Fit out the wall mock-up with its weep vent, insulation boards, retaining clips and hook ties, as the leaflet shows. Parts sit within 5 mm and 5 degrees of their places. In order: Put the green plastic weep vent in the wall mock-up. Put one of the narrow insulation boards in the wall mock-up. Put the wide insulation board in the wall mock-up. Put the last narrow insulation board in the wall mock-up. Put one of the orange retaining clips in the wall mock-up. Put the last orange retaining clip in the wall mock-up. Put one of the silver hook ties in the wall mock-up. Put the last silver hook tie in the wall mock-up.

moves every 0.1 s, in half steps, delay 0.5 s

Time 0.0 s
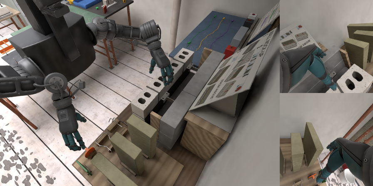C550 R435644323514599501513499401096t515488623i521606624m504606625r487607622e344567316 L515639392494599486441508580096t515512623i521394624m504394625r487393622e510644494

hold
R500494500 L500496500
R500482500e500482500 L500482500e500482500
R500466500e500464500 L500466500e500464500
R502452499e500454500 L502450499e502454499
R500448500e497456502 L500448500e502454496
R500450500e497458502 L500450500e502456496
R500458500e500460500 L500458500e500458500
R500462500e502458499 L500462500e498460501
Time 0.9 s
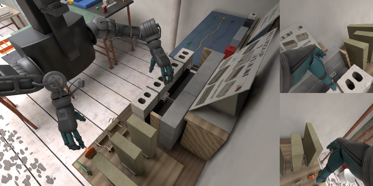C550 R435641323514599501513499401096t515488623i521606624m504606625r487607622e344566316 L514636392494599486441508580096t515512623i521394624m504394625r487393622e510643494

R500464500e502458499 L500464500e498460504
R500472500e505460496 L500470500e497462507
R500486500e503476498
hold
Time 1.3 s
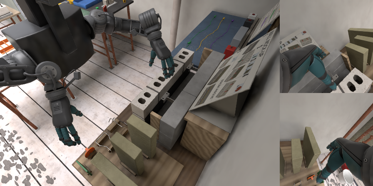C550 R435629323514599501513499401096t515488623i521606624m504606625r487607622e343555317 L515624392494599486441508580096t515512623i521394624m504394625r487393622e510631493

hold
hold
hold
hold
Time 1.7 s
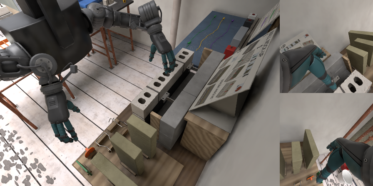C550 R435624323514599501513499401096t515488623i521606624m504606625r487607622e344547316 L515618392494599486441508580096t515512623i521394624m504394625r487393622e510624494

B500505499
B500514496
B500525494
B500535491
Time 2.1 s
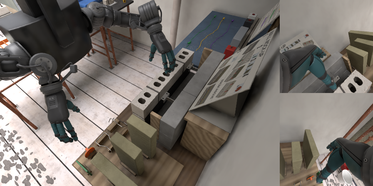C550 R435624323514599501513499401096t515488623i521606624m504606625r487607622e344547316 L515619392494599486441508580096t515512623i521394624m504394625r487393622e510624494

B500544489
B499552487
B498558486
B498564484
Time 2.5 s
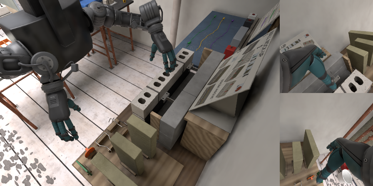C550 R436624325514599500512499401096t515488623i521606624m504606625r487607622e345547318 L516619393494599486441508581096t515512623i521394624m504394625r487393622e511624495

B497568483
B496570482
B495570482
B494569483
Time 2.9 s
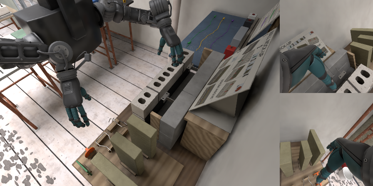C550 R444624339514599500509499400096t515488623i521606624m504606625r487607622e352547333 L527619405494599486444508583096t515512623i521394624m504394625r487393622e524624505

B493567483
B493563484
B493557485
B493551487
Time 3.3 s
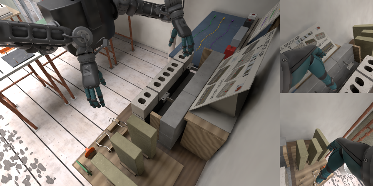C550 R456624360514599499504499400096t515488623i521606624m504606625r487607622e364547358 L542619421493599487448508585096t515512623i521394624m504394625r487393622e544624521

B494543489
B495534491
B496524494
B497515496
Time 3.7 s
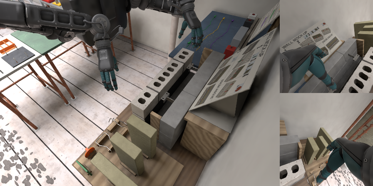C550 R468624381514599499499499400096t515488623i521606624m504606625r487607622e376547383 L556619438492599487453508588096t515512623i521394624m504394625r487393622e563624537

hold
hold
hold
hold
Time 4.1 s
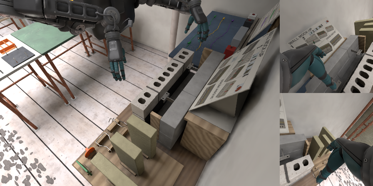C550 R475624393514599498496499400096t515488623i521606624m504606625r487607622e384547400 L565618448492599487455508589096t515512623i521394624m504394625r487393622e576624548

hold
hold
hold
hold
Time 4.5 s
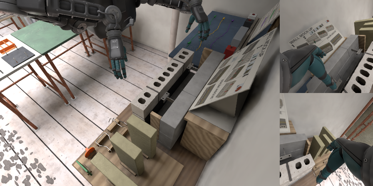C550 R476624395514599498495499400096t515488623i521606624m504606625r487607622e385547404 L566619449492599487456508589096t515512623i521394624m504394625r487393622e579624550

Rr500497501
Ri501500500m501500500r500476499
Ri502500500m502500500r501442481
Ri502500500r502441455
Rr503464450
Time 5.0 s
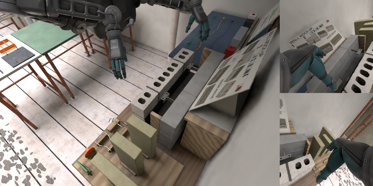C550 R476624395514599498495499400096t515488623i521606624m504606625r487607622e385547404 L566619449492599487456508589096t515512623i521394624m504394625r487393622e579624550

Rr502490468
hold
Rr500500494
R497506494501500499500t500508501i500489501m500492500 L502504510499500504500
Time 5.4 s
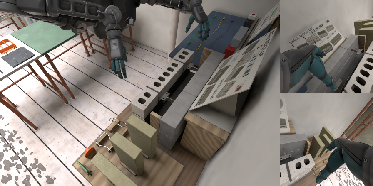C550 R476624395514599498495499400096t515488623i523605624m505606625r487561612e385547404 L566619449492599487456508589096t515512623i521394624m504394625r487393622e579624550

R487520473506502494500t500512501i500485501m500488500 L508512541493500519500
R475538454507504490500t500513501i501487500m500488500 L513522573489502534500
R465556438507508487500t500512500i501489500m500488500 L516528596492508540500
R461564431507512484500t500513500i500488500m500488500 L517532600495514540500e460462648
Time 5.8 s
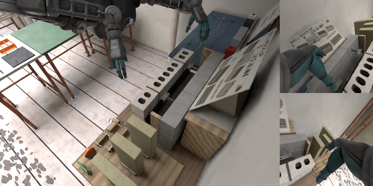C550 R476624395514599498495499400096t515488623i523606624m506606625r490540570e385547404 L566619449492599487456508589096t515512623i521394624m504394625r487393622e579624550

R461568431503516483500t500512500i500488500m500488500 L519536596502520535500e461448624
R461570434497520483500t500512500i500488500m500488500 L517538589506524528500e465474580
R461570440493524485500t500511500i500495500m501488500 L514544583507524521500e462538539
R459568441491526486500t500509500i500495500m501495500 L513552582506520517500e455572523
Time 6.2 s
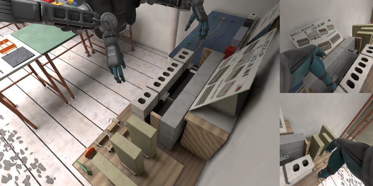C550 R471631386520598502492504400073t515502624i524588625m506592625r490540566e376557401 L568623462472595483457504590096t515512623i521394624m504394625r487393622e575624571

R457572444488526486500t500502500i500496500m500495500 L510560585500514514500e440586525
R452578446486528483500t500503500m500497500 L507566590495504514500
R447582449483532483500t500504499m500496499 L504572593486492514500
R440580450481532485500t501514497i499494499m500493498r500501498e469578515 L500576595480480514500
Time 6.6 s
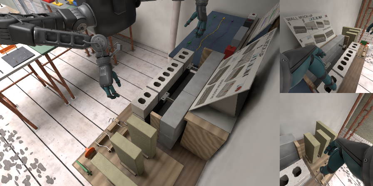C550 R464645373532595498480505402042t515518624i524574625m506576625r490540566e365574399 L570630481451587492472493596096t515512623i521394624m504394625r487393622e567621589

R437576450481530485500t500504499i500498499m500498499r500501500 L500572589478474515500
R430574452481528485500t500497501i500501500m500501501r500500501e456606546 L497564581478472515500
R428570453484524485500e453610563 L498544554482478510500
R421570458486522486500m500502501e457590567 L499522524
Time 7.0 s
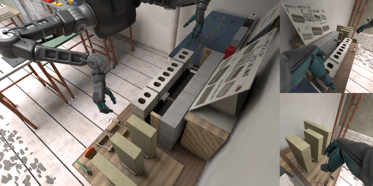C550 R454661360541590483460500408033t515523624i524570625m506571625r490540566e359589400 L572643499442581489476496597096t515512623i521394624m504394625r487393622e550641596

R420562456487518487500e464570569 L501506504499498501500
R417558456490514487500e465582588
R409554459491510489500e469586601
R405550463494506489500e478576601
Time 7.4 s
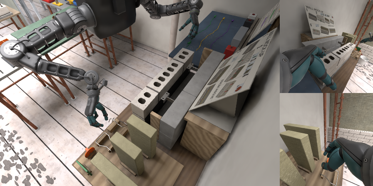C550 R442675351544583465445495417028t515526624i524569625m507569625r490540566e353604405 L571654513439572467459507591096t515512623i521394624m504394625r487393622e528654600

R403544462494500489500e483548584
R403540459497498489500e485518558
R403536459498494490500e491510541 L499500499
R407534461500492492500e495508528
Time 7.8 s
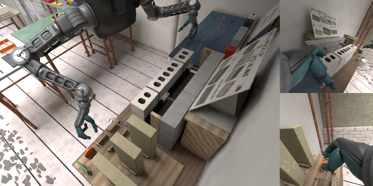C550 R423689340548574453434495425031t515524624i524570625m506570625r490540566e343626426 L571655514439571464457509590096t515512623i521394624m504394625r487393622e522656599

R433536466501492493500
R470536465
R505538466499498499500
R526542470
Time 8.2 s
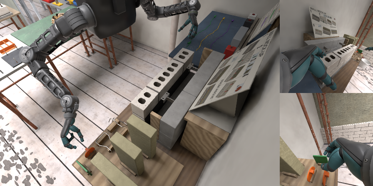C550 R403697332554570453435498424031t515524624i524570625m506570625r490540566e340633440 L571655514439571464457509590096t515512623i521394624m504394625r487393622e522656599

R529538478500500500500
R524524484
R513512490
hold
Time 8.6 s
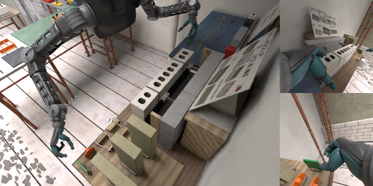C550 R394705325558568455438501421031t515524624i524570625m506570625r490540566e343636438 L571655514439571464457509590096t515512623i521394624m504394625r487393622e522656599

hold
hold
hold
R503506494
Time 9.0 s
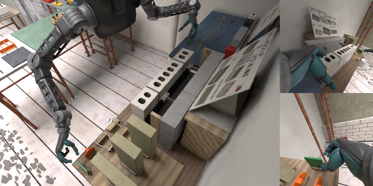C550 R399711321558568455439501421031t515524624i524570625m506570625r490540566e347641435 L571655514439571464457509590096t515512623i521394624m504394625r487393622e522656599

R505512489t500504500i500496500m500495500
R511520483t500505499i500499500m500498499r500500499
R515526479499498499500t500504500i500496500m500496500r500500499
R519526480t500503500i500499500m500499500
R519524483500500500500t500500501i500498500m500498500r500500501e524516481
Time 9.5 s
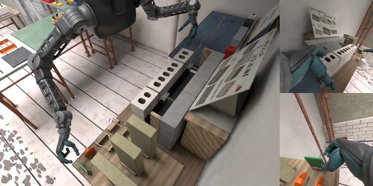C550 R399711321558568455439500421031t515524624i524570625m506570625r490540566e348642435 L571655514439571464457509590096t515512623i521394624m504394625r487393622e522656599

R517522486t500503499i500498499m500498499r500500501
R515518487t500499500i500499500m500499500
R511514491
R507508496
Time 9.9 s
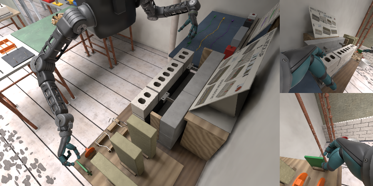C550 R401715318559567455439501421024t515528624i524567625m506567625r490540566e352645432 L571655514439571464457509590096t515512623i521394624m504394625r487393622e522656599

R503502497
hold
hold
Rt500505500i500495500m500495500
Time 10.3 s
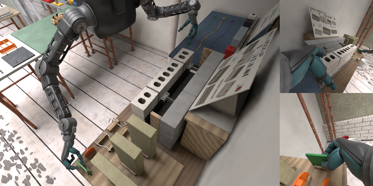C550 R405720314559567455439501421020t515530624i524565625m506565625r490540566e357649429 L571655514439571464457509590096t515512623i521394624m504394625r487393622e522656599

hold
R500500500i500495500m500495500
Rt500504500i500495500m500495500
Rt500504500i500495500m500495500
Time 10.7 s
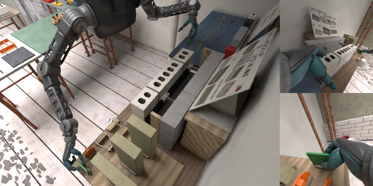C550 R406721314559567455439501421022t515528624i524565625m506565625r490540566e358650428 L571655514439571464457509590096t515512623i521394624m504394625r487393622e522656599

Rt500504500i500495500m500495500
Ri500495500m500495500
Rt500502499i500499499m500499499
Rt500507498i499498499m500498499r500500499
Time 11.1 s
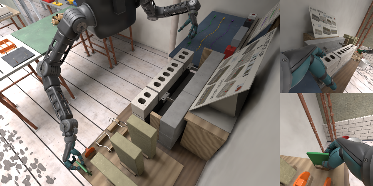C550 R406721314559567455439501421012t515533624i524560625m506560625r490540566e358650428 L571655514439571464457509590096t515512623i521394624m504394625r487393622e522656599

Rt501512496i499497498m499497497r500500497
Rt501513496i499495498m499495497
Rt501511496i499494498r500500497
Rm500494498r500500497
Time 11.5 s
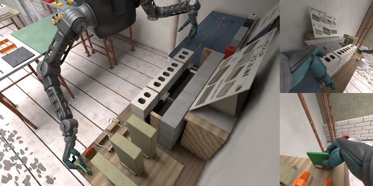C550 R406721314559567455439501421006t515534625i524555626m507555626r490540566e358650428 L571655514439571464457509590096t515512623i521394624m504394625r487393622e522656599

Rr500500497
Rr500500497
R500498500
R500484500t501512497r500501497
R500466500
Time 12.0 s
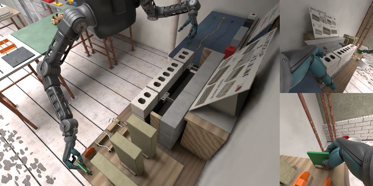C550 R406721314559567455439501421004t515537624i524556625m506555625r490540563e358650428 L571655514439571464457509590096t515512623i521394624m504394625r487393622e522656599

R499444499
R499428501r500501498e460444489
R501422504e460438489
R506428511e466444495
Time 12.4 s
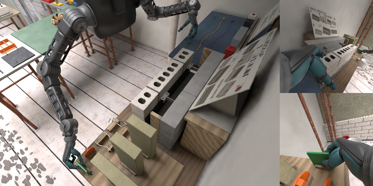C550 R406720314559567455439501421004t515536624i524555625m507555625r490540559e358650429 L571655514439571464457509590096t515512623i521394624m504394625r487393622e522656599

R517444528
R529460548501500501500
R539480569e482502533
R548492583500500503500e488516541
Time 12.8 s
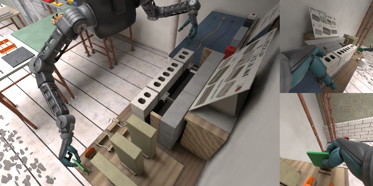C550 R406708314559567455439500421004t515536625i524556625m507555625r490542556e352643427 L571655514439571464457509590096t515512623i521394624m504394625r487393622e522656599

R554500591e492524545
R557502594500500503500e497526544
R555502595e501526542
R555500592501500501500e504526540
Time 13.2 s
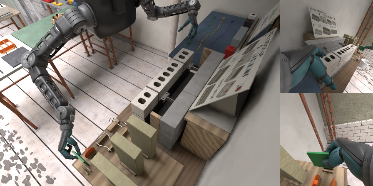C550 R411697323558568455439500421004t515536625i524556625m507555625r490542556e345635431 L571655514439571464457509590096t515512623i521394624m504394625r487393622e522656599

R555502592503500503500e506526537
R557502594e511528535
R557502594500498503500e513530535
R555504595500500503500e516532532
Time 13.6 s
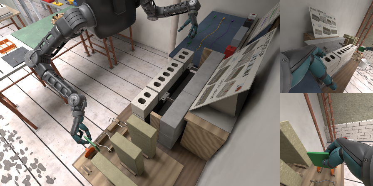C550 R423697343556569455438499421004t515536625i524556625m507555625r490542556e344640440 L571655514439571464457509590096t515512623i521394624m504394625r487393622e522656599

R555502592501500501500e522536532
R555502592501500501500e526538533
R558504592e530540535
R558504592500500503500e536540538
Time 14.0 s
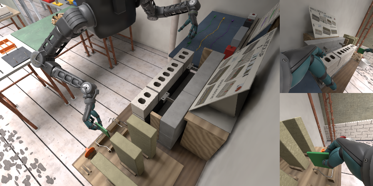C550 R434697363555571456438498421004t515536625i524556625m507555625r490542556e346646448 L571655514439571464457509590096t515512623i521394624m504394625r487393622e522656599

R560506591501500504500e542542540
R561508589e546542542
R561510589e549540542
R562512588501498501500e550538543
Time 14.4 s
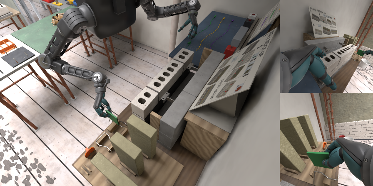C550 R446698382553572456438498422004t515536625i524556625m507555625r490542556e352654455 L571655514439571464457509590096t515512623i521394624m504394625r487393622e522656599

R562512588e555534544
R564514587501500501500e560532544
R565516585e563528544
R567516584501500501500e564526543
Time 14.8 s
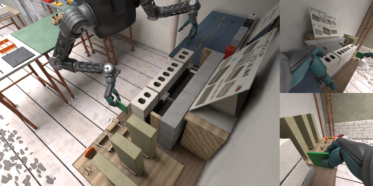C550 R458699401552573456438497422004t515536625i524556625m507555625r490542556e361663464 L571655514439571464457509590096t515512623i521394624m504394625r487393622e522656599

R567516587e564524523
R567516587501500501500e565524507
R565516582e567518517
R565516579501500501500e568512533
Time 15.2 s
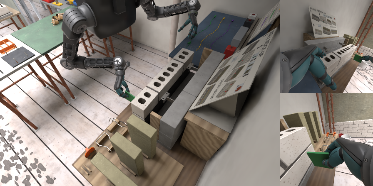C550 R470701418551574456438497422004t515536625i524556625m507555625r490542556e370668471 L571655514439571464457509590096t515512623i521394624m504394625r487393622e522656599

R565512574
R565510565501498501500
R562506548e564504517
R556504537e562508490
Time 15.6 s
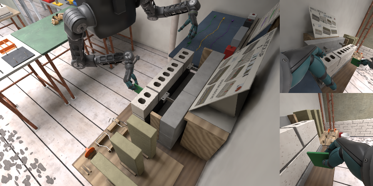C550 R486705438550575456438496422004t515536625i524556625m507555625r490542556e388674478 L571655514439571464457509590096t515512623i521394624m504394625r487393622e522656599

R541500523e549508478
R524500512e531506482
R510500504e514502491
R503500503e506502497
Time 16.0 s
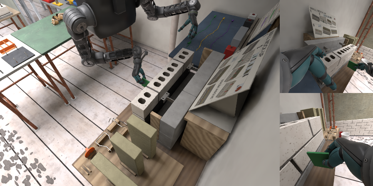C550 R498707451549576457438496422004t515536625i524556625m507555625r490542556e398675484 L571655514439571464457509590096t515512623i521394624m504394625r487393622e522656599

hold
hold
hold
R503502494
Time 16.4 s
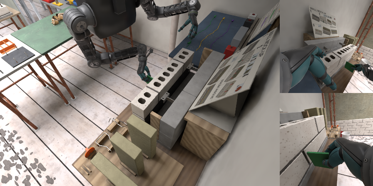C550 R505707455549576457438496422004t515536625i524556625m507555625r490542556e409677481 L571655514439571464457509590096t515512623i521394624m504394625r487393622e522656599

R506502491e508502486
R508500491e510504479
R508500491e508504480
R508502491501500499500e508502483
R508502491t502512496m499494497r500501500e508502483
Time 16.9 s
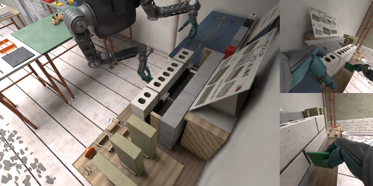C550 R506707455549576457438496421004t515536625i524556625m507555625r490542556e409677481 L571655514439571464457509590096t515512623i521394624m504394625r487393622e522656599

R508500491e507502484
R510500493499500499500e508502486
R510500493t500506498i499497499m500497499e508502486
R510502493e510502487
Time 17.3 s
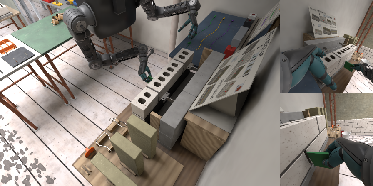C550 R507708453550576457438496421004t515536625i524556625m507555625r490542556e411678478 L571655514439571464457509590096t515512623i521394624m504394625r487393622e522656599

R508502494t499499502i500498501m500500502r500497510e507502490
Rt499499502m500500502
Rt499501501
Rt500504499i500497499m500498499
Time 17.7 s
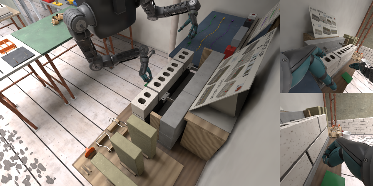C550 R509708452550575457438497421000t516543623i523553624m506551623r490543556e413678474 L571655514439571464457509590096t515512623i521394624m504394625r487393622e522656599

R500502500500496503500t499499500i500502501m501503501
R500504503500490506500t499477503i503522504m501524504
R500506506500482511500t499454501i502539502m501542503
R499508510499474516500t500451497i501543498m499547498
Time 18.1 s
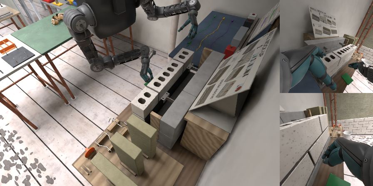C550 R511708450551575457438497421000t516541624i524552626m506551625r490540564e414678472 L571655514439571464457509590096t515512623i521394624m504394625r487393622e522656599

R500508511499470518500i498529496
R500510511500468520500i498519495m499516496
R502510510500466520500m500506499
R500510511500466520500
